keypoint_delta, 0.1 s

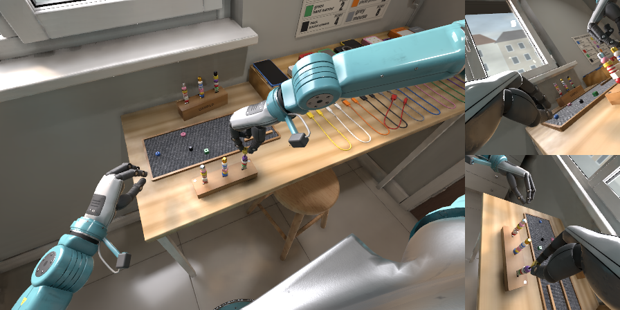R 32 414 333, 1 100 1, -93 0 35, 1, tips 16 35 125, 16 58 126, 7 45 65. L -223 470 281, 32 59 74, 0 79 -62, 2, tips 15 -38 124, 21 -55 125, 4 -56 125. Base. Camera 525, 0 80 60, 100 0 0

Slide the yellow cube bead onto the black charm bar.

R500501500496499502504499498t501507498i501493498m500500500 L500500500500496503500504497t500500500i500500500m500500500 B500500500
